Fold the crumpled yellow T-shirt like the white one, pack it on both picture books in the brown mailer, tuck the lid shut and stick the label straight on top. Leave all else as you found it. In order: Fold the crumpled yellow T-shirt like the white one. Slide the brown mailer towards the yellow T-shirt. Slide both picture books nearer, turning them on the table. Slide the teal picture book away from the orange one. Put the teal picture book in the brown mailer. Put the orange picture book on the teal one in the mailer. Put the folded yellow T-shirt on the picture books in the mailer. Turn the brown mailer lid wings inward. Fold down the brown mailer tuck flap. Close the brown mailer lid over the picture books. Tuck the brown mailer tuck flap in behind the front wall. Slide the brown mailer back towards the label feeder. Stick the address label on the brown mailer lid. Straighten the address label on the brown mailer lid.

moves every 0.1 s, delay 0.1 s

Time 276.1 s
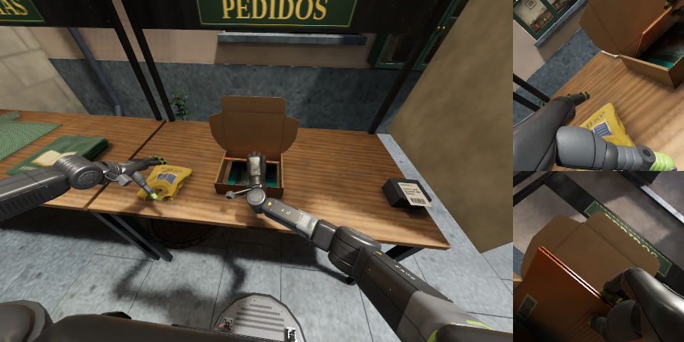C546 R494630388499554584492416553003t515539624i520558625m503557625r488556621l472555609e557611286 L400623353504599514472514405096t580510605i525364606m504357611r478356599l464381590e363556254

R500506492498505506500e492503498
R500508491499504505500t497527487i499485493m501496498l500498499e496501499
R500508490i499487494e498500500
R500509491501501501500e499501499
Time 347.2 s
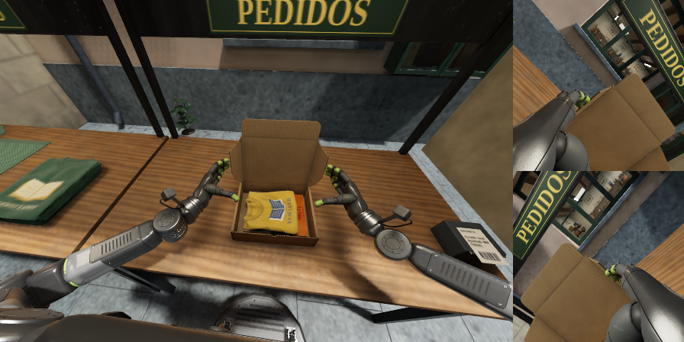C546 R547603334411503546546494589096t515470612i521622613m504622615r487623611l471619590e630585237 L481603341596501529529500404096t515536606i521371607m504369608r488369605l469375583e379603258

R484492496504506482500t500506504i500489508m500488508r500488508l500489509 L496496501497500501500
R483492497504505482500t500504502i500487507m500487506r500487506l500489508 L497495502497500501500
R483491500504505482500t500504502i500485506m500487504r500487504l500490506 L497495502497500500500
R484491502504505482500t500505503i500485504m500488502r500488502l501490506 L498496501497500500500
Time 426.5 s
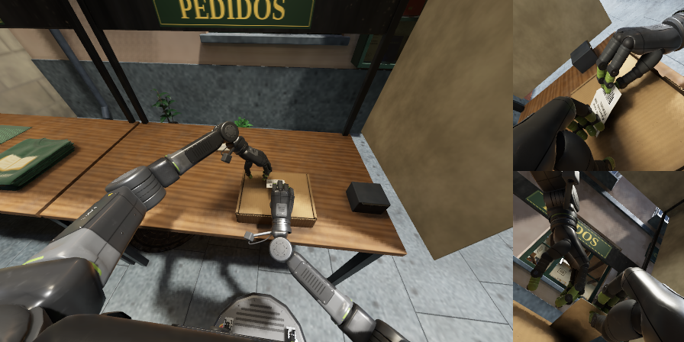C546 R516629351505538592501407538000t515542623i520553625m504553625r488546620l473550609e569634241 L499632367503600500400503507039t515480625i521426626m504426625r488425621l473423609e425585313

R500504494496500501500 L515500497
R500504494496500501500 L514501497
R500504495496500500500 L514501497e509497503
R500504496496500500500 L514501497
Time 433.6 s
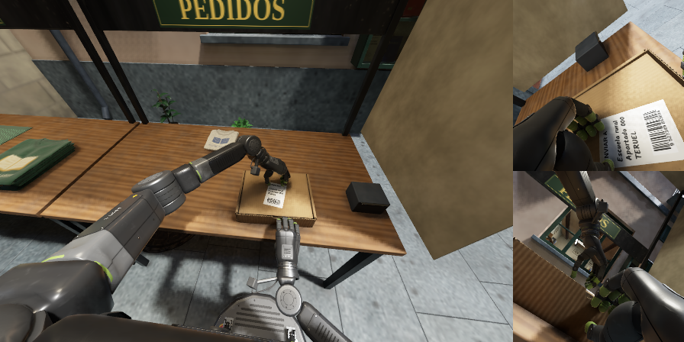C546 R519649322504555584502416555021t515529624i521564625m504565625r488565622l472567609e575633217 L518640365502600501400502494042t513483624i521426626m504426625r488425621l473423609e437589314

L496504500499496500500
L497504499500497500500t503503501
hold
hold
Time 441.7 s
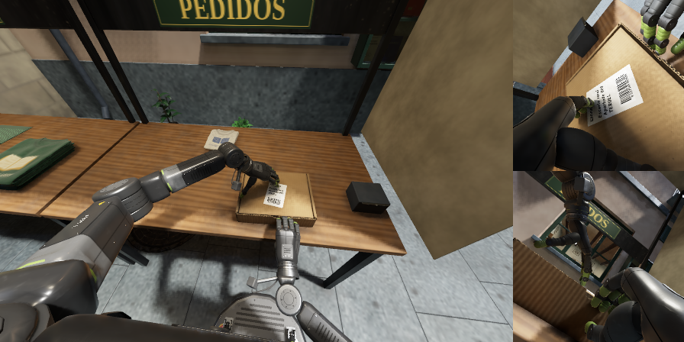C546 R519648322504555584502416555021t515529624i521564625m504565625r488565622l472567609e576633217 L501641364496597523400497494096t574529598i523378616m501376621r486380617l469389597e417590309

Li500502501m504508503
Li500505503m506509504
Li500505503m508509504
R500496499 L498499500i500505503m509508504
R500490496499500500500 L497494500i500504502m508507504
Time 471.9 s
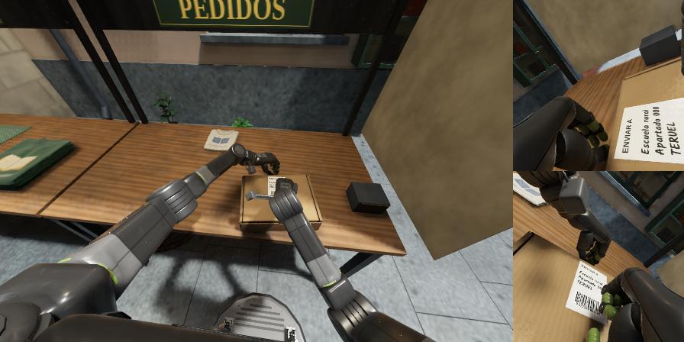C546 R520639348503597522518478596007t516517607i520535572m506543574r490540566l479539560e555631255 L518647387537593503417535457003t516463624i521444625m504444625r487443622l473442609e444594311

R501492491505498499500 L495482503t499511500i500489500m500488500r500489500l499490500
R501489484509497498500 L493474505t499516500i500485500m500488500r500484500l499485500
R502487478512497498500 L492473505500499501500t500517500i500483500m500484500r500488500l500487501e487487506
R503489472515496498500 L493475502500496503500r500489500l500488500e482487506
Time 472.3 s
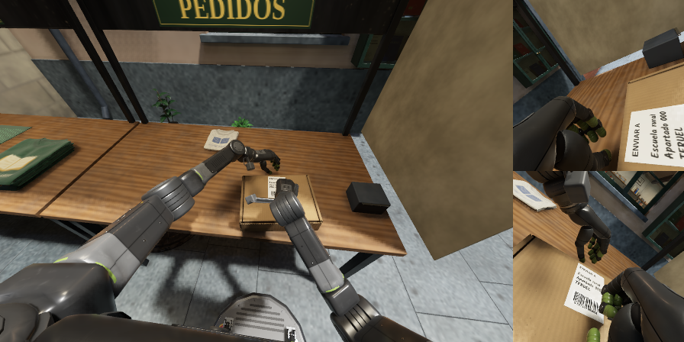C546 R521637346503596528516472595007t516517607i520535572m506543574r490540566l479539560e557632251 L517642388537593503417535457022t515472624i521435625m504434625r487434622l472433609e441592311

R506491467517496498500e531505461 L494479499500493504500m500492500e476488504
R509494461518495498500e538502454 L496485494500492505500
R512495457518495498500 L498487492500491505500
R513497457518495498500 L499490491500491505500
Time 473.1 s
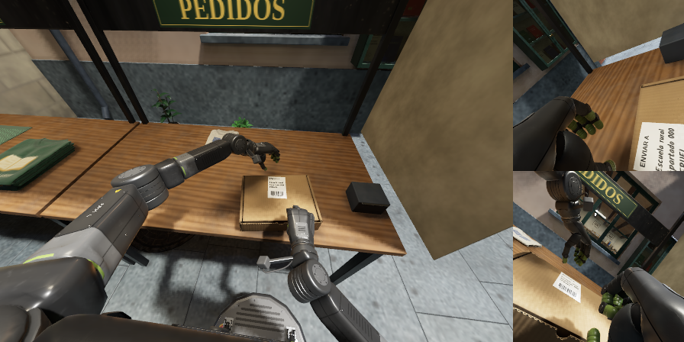C546 R527632322502575566504434575007t516517607i520535572m506543574r490540566l479539560e580632218 L513632386525596509423525442046t515484624i521423625m504423625r487423622l472421609e427583314

R505503488506498499500 L501499492495484504500
R504504490504499500500 L502500492494483505500
R504505491503499500500 L502500491494483505500e504494503
R504506492504499500500 L503499491495483504500
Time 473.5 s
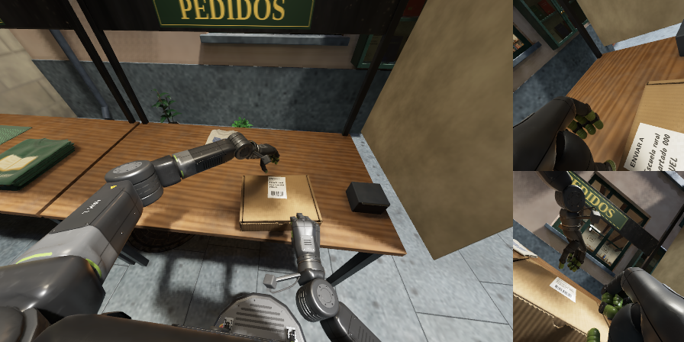C546 R529633317500568573501427568007t516517607i520535572m506543574r490540566l479539560e585628211 L513632383517598508434517426046t515484624i521423625m504423625r487423622l472421609e425581315

R504507492504499500500 L502499491495482504500
R503509493504499500500 L503500490494482504500
R503511493503499500500 L503501490494483505500
R502512494503499500500 L504502489495483505500
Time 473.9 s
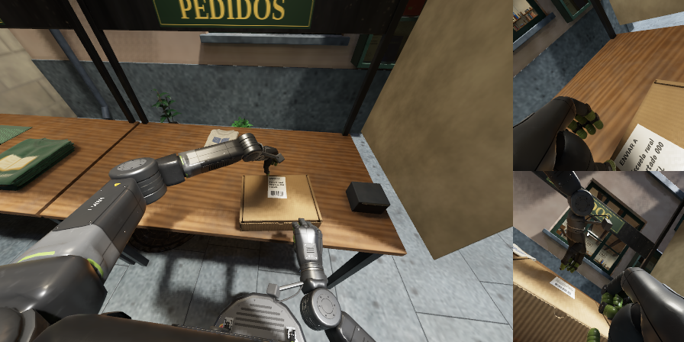C546 R530635314499565576500424565007t516517607i520535572m506543574r490540566l479539560e588626207 L513632379511599504452509413046t515484624i521423625m504423625r487423622l472421609e428580316

R502513494503499500500 L504502489495483505500
R501515495504499500500 L505503489494483505500
R501516496504499500500 L505503489494483505500
R501516498503499500500 L505504490495485504500
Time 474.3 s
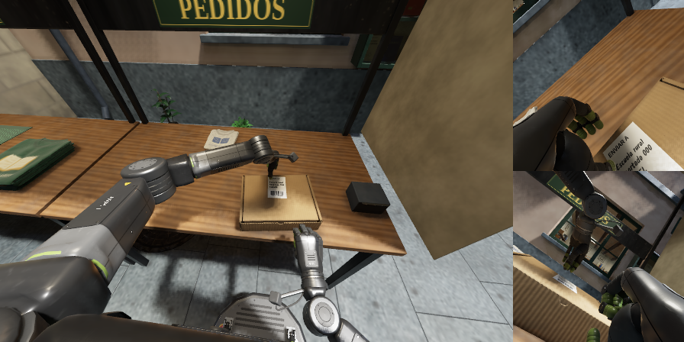C546 R531640312498561579499421561007t516517607i520535572m506543574r490540566l479539560e589625205 L515633375504600498473500404046t515484624i521423625m504423625r487423622l472421609e434580317

R501514499502499500500 L505504491496487504500
R501511500502499500500 L503505494497490503500
R500508500 L503503495498493502500
R500504500 L501502497499496501500e505497501
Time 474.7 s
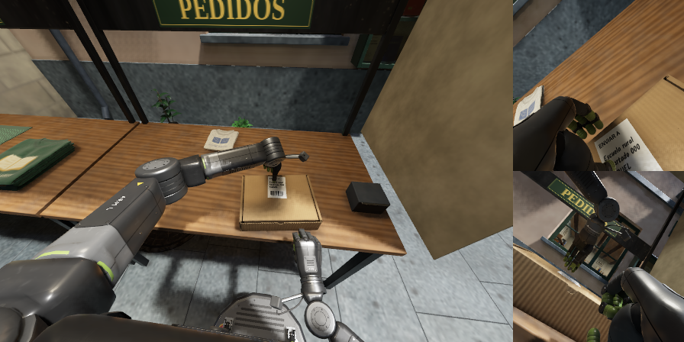C546 R531646312497558581499419558007t516517607i520535572m506543574r490540566l479539560e590625206 L516635372500600493490493401046t515484624i521423625m504423625r487423622l472421609e441581317

hold
hold
hold
hold
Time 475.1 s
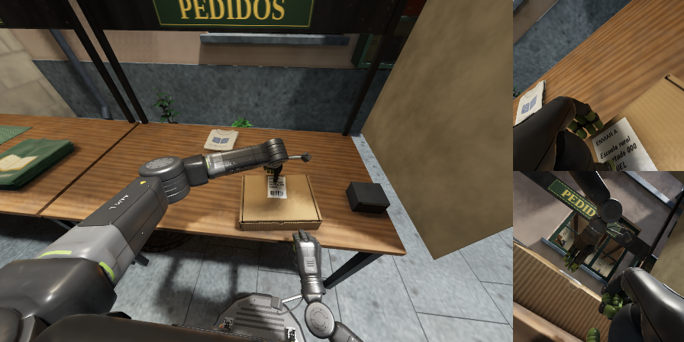C546 R532647312497558582499418558007t516517607i520535572m506543574r490540566l479539560e590625206 L517635371500600492494492400046t515484624i521423625m504423625r487423622l472421609e443580317

hold
L498499500
R498499500
hold
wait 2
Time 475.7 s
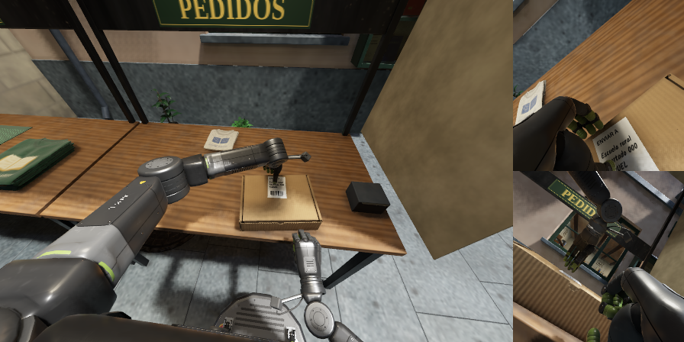C546 R531647312497558581499418558007t516517607i520535572m506543574r490540566l479539560e590625206 L517635371499600492494492400046t515484624i521423625m504423625r487423622l472421609e442580317

L499499500
Lt500503501i500496501m500504498r500501500
Lt500512501i498487501m500520487r500514494l501506500
Lt500521500i496479500m501528471r502533476l504525492
Lt500524498i495480498m502528458r502535456l507540471
R500500500 Lt500518497i496485497m502514464r504521453l505533457
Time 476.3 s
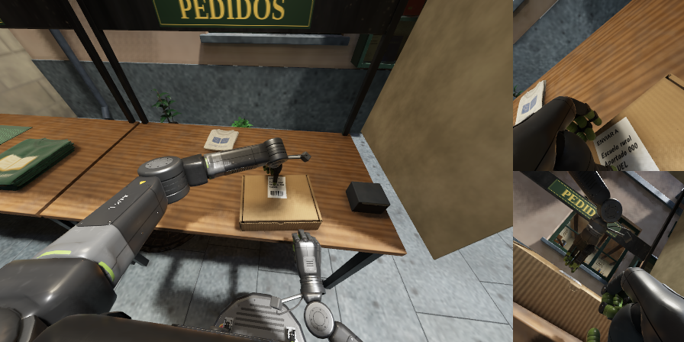C546 R531647312497558581499418558007t516517607i520535572m506543574r490540566l479539560e590625206 L516635371499600492494492400053t515494626i519410627m504442612r486438614l473429608e442580317

Lt500510498i498492498m501505478r502506469l503514462
Lr500500487l501501478
R499499500 Lm500500497r500499497l500499492
Lm500500499r500500498l501500496
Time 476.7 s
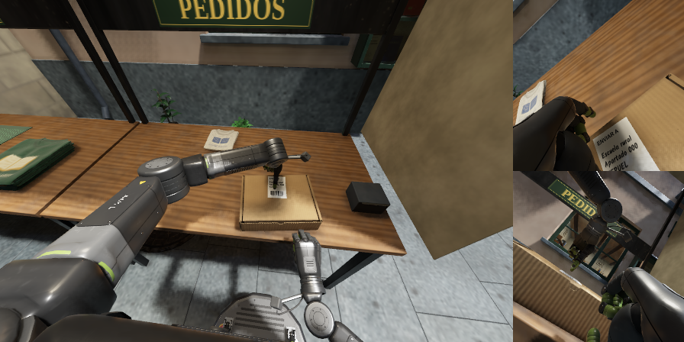C546 R531647312497558581499418558007t516517607i520535572m506543574r490540566l479539560e590625206 L516635371499600492494492400072t515512623i515395624m506456576r490460568l478461564e442580317

Lt500497501i500502501
L499500500t500492502i500507502
Lt500489501i500511501
Lt500489501i500512501
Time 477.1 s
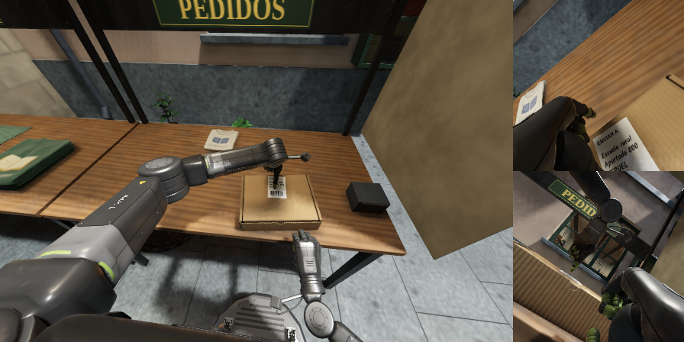C546 R531647312497558581499418558007t516517607i520535572m506543574r490540566l479539560e590625206 L516635371499600492494492400068t515510624i515398625m506456575r490460566l479461560e442580317

Lt500490498i500508499
Lt500491494i500509491
Lt500489487i500510485
Lt501489484i501510483
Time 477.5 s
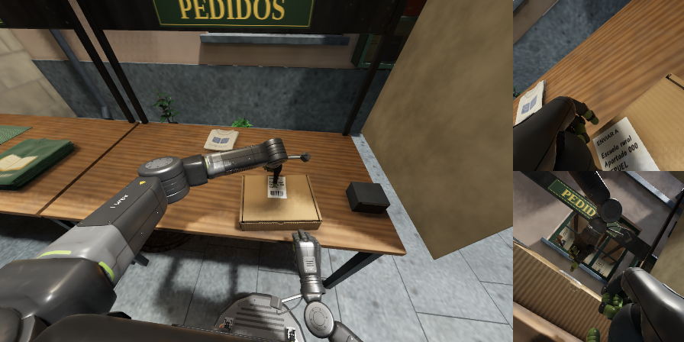C546 R531647312497558581499418558007t516517607i520535572m506543574r490540566l479539560e590625206 L516635371499600492494492400046t515495623i515412624m506456575r490460566l479461560e442580317

Lt500495491i500502493
Lt500495493i500503495
Lt500495498i500503500m500500499r500500499l500500499
Lt500499498i500502498r499500500l500499500
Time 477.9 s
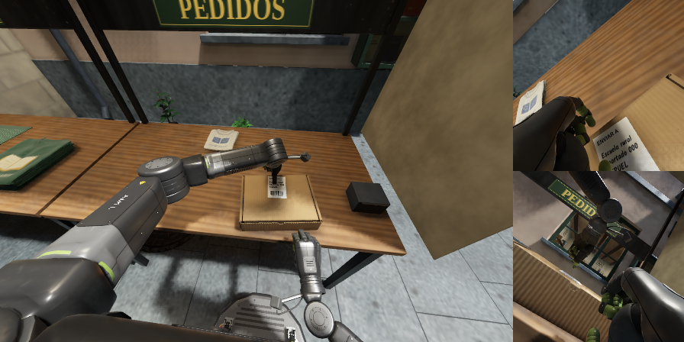C546 R531647312497558581499418558007t516517607i520535572m506543574r490540566l479539560e590625206 L516635371499600492494492400032t516486609i516421610m506456575r490460566l479461560e442580317

Lt500498499i500502499
Lt500493498i501507497m500500497r500499498l500500498
Lt500500499i500500499m500500501r500500501l500501500
L499500500i500498500r500500501
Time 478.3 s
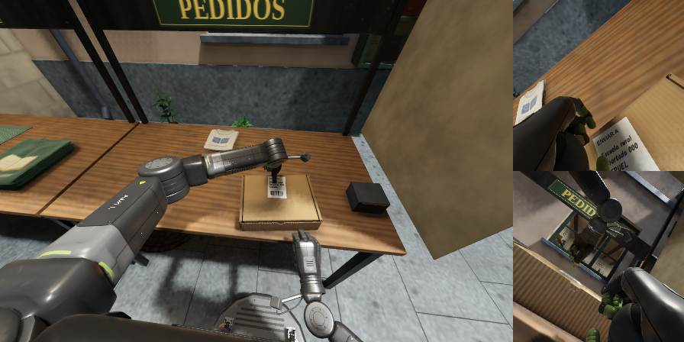C546 R531647312497558581499418558007t516517607i520535572m506543574r490540566l479539560e590625206 L516635371499600492494492400023t516479606i517427607m506456572r490459565l478461559e442580317

L499501500m500500502
hold
L499502500
hold
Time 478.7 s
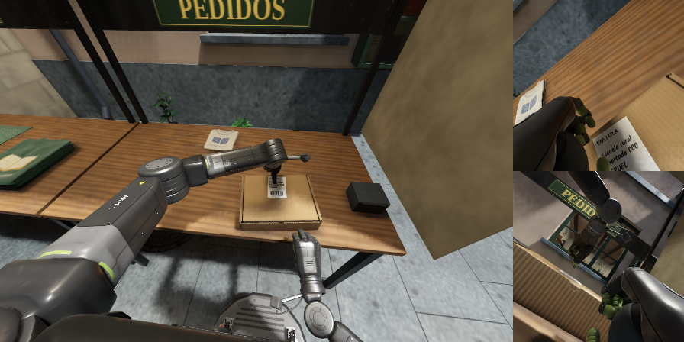C546 R531647312497558581499418558007t516517607i520535572m506543574r490540566l479539560e590625206 L516636371499600492494492400028t516483606i516423607m506456574r490460566l478461559e442580317

L499501499
L499501500
L499501500
hold
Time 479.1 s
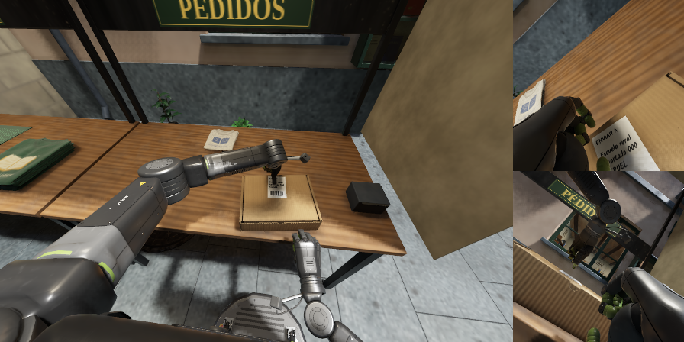C546 R531647312497558581499418558007t516517607i520535572m506543574r490540566l479539560e590625206 L516637371499600492494492400028t516483606i516423607m506456574r490460566l478461559e442580317

hold
L500500500
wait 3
L499502499
L499505499
L499508499
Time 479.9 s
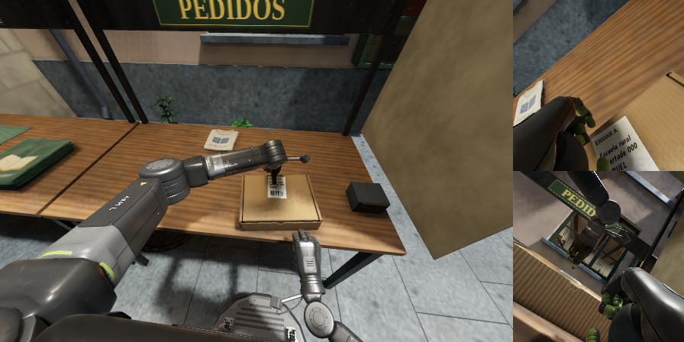C546 R531647312497558581499418558007t516517607i520535572m506543574r490540566l479539560e590625206 L516637371499600492494492400028t516483606i516423607m506456574r490460566l478461559e442581317

L499509500
L499509500
L499508501
L499506500
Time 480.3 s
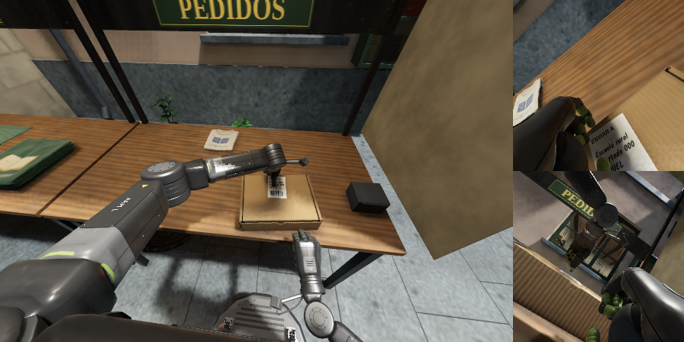C546 R531647312497558581499418558007t516517607i520535572m506543574r490540566l479539560e590625206 L516641371499600492494492400028t516483606i516423607m506456574r490460566l478461559e443582317

L500505499
L500504499
L500503499
L499502499
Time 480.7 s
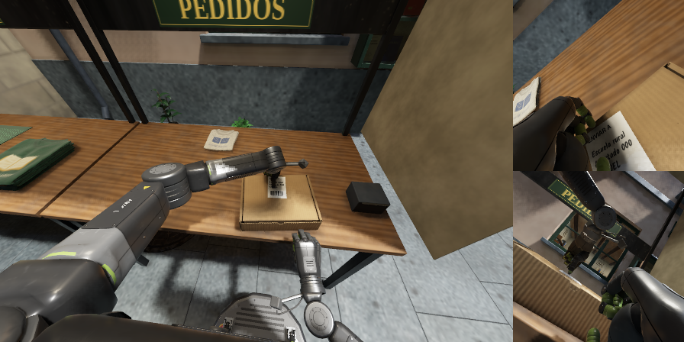C546 R531647312497558581499418558007t516517607i520535572m506543574r490540566l479539560e590625206 L516643371499600492494492400028t516483606i516423607m506456574r490460566l478461559e443584316

L499501497
L499500496
L499500495
L499501494499500500500i500501501
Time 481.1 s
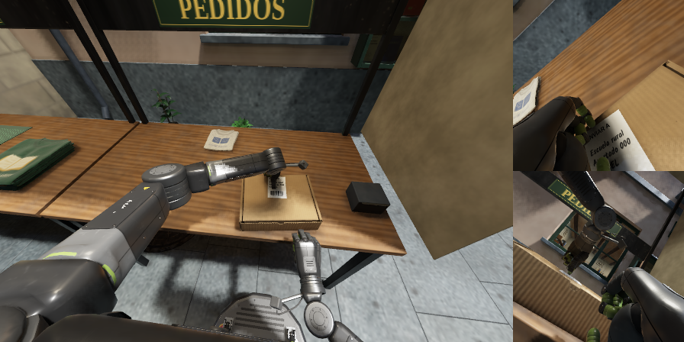C546 R531647312497558581499418558007t516517607i520535572m506543574r490540566l479539560e590625206 L516644370500600492494492400028t516483606i516422607m506456574r490460566l478461559e443584316

L499501494
L499501493i500504500
L499502492
L499502492i500506500
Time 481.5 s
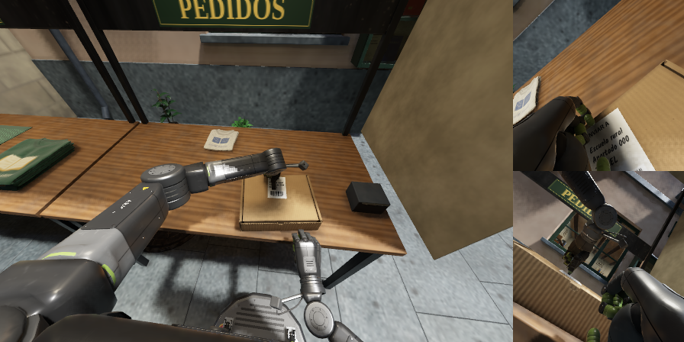C546 R531647312497558581499418558007t516517607i520535572m506543574r490540566l479539560e590625206 L516643369500600492494492400029t516483606i516420608m506456574r490460566l478461559e442584316

L499502494
L499501495i500505500
hold
L499502496
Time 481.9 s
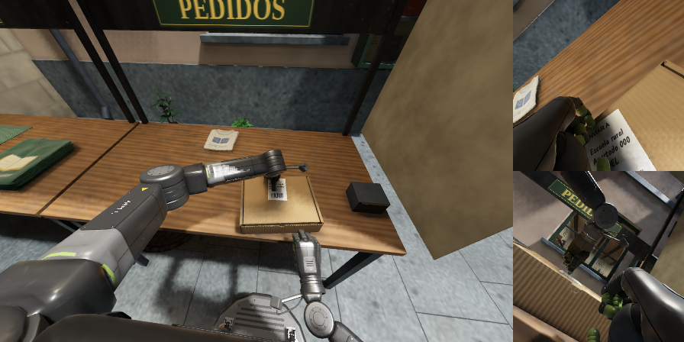C546 R531647312497558581499418558007t516517607i520535572m506543574r490540566l479539560e590625206 L516643367500600492494492400029t516483606i516421608m506456574r490460566l478461559e441585316

Li500503500
L499501498
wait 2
R501499495502501500500 L499498498
R503499490 L499495499i500502500
R501500486503502500500 L500491501499500500500
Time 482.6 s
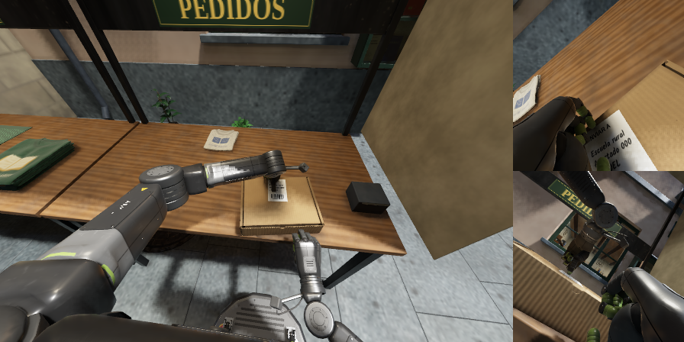C546 R531647311497557582499418557007t516517607i520535572m506543574r490540566l479539560e590625206 L516643367500600492494492401027t516483606i516424608m506456574r490460566l478461559e441585315

R498499486 L501487503498500500500
R490499488502501500500 L502485507496500500500i500499500
R485498491 L503486509495500500500i500498500
R480499496 L503488510495500500500
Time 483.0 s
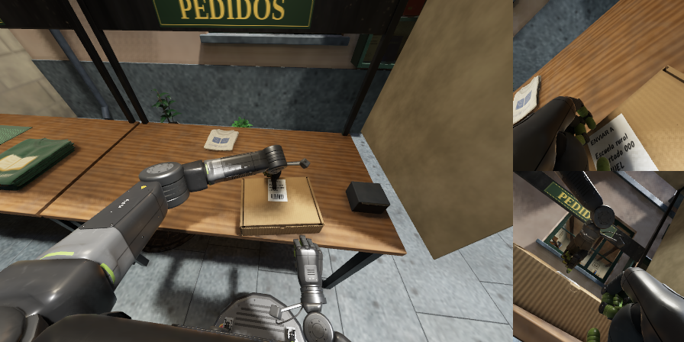C546 R531647307499555584500416555007t516517607i520535572m506543574r490540566l479539560e590624203 L516640368499599489494489401027t516483606i516426608m506456574r490460566l478461559e442583317

R478499498 L503489508496501500500
R479500500 L503491506497501500500i500499500
R483499500 L502494505498500500500
R489499501 L501496503
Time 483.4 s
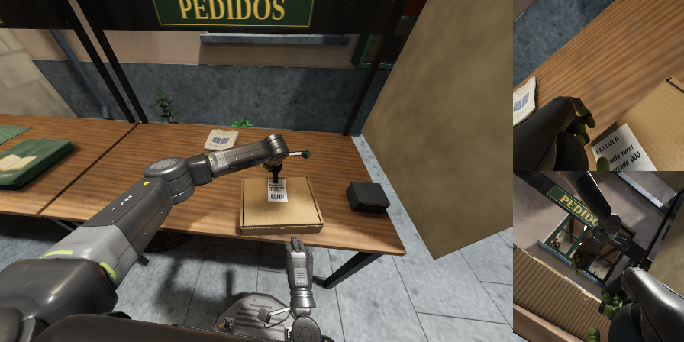C546 R523647305499555584500416555007t516517607i520535572m506543574r490540566l479539560e584627202 L518636371499599484493483402027t516483606i516424608m506456574r490460566l478461559e445580317

R495499500
L500499500500500500500
hold
hold
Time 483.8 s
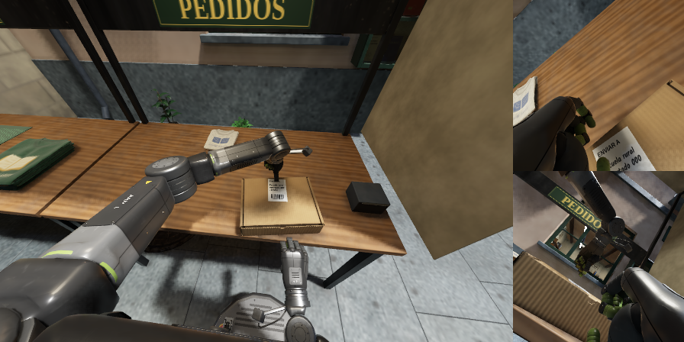C546 R521647305499555584500416555007t516517607i520535572m506543574r490540566l479539560e581628203 L518635371499598483493483402028t516483606i516423608m506456574r490460566l478461559e447579318

Li503505503
L499499500
Li503505503
Li503500503
Li502498503
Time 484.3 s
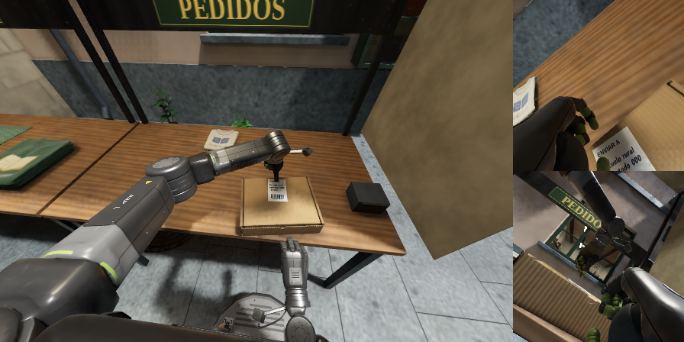C546 R521647305499555584500416555007t516517607i520535572m506543574r490540566l479539560e581628203 L518635371499598483493482402025t516483606i519428611m506456574r490460566l478461559e447579318

Li501497503
Li500497502
Li500497502
Li500497502
Li500497502
Li500497502
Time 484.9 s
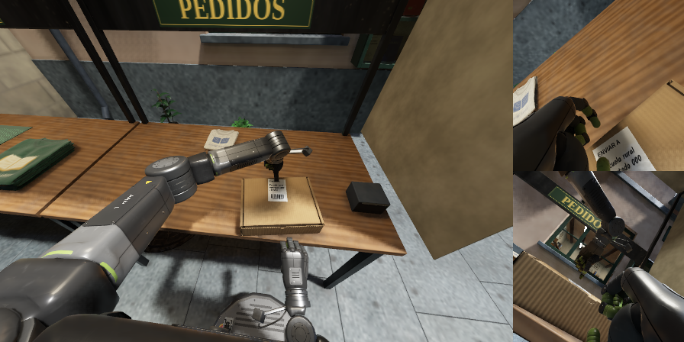C546 R521647305499555584500416555007t516517607i520535572m506543574r490540566l479539560e581628203 L518635371499598483493483402028t516483606i521422616m506456574r490460566l478461559e447579318

Li500497502
Li500497502
Rt500499501i500499504m500500501 Li500497502
Rt501495508i500503527m499501512r500499505l500499501 Li500497502
Rt502487515i501528550m498511532r499501524l502497513 Li500496502
Rt499477516i502562548m498539547r498527550l499509538 Li500496501
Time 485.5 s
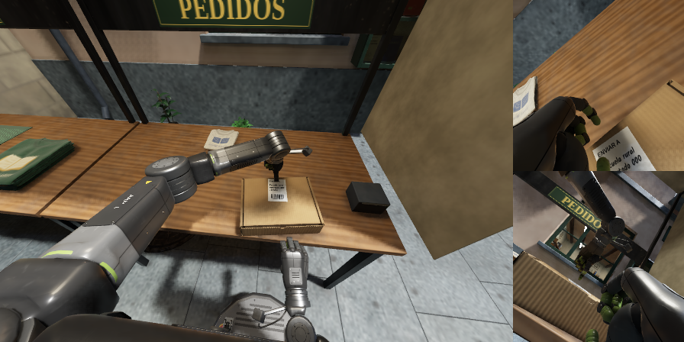C546 R521647305499555584500416555009t517515611i519534588m506543581r490539569l479539560e581628203 L518635371499598483493483402031t516483606i521417620m506456574r490460566l478461559e447579318

Rt500476509i502567525m499559538r496557550l495542547 Li500496501
Rt499485502i500543503m500552519r499559531l491561531 Li500496501
Rt499493498i500518496m500525503r499544507l494552508
Rm500510499r501519498l498531493 Li500497501
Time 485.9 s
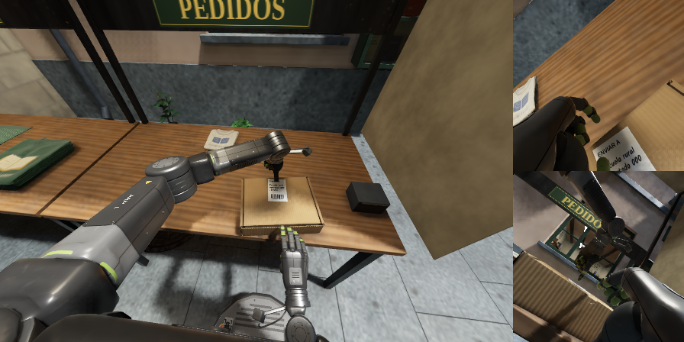C546 R521647305499555584500416555096t517490624i522602625m504601626r487593624l473584609e581628203 L518635371499598483493483402034t516483606i521411621m506456574r490460566l478461559e447579318

Rm500504500r500509498 Li500497501
Rt499499500l500506497 Li500497501
Li500496501
Li500496501
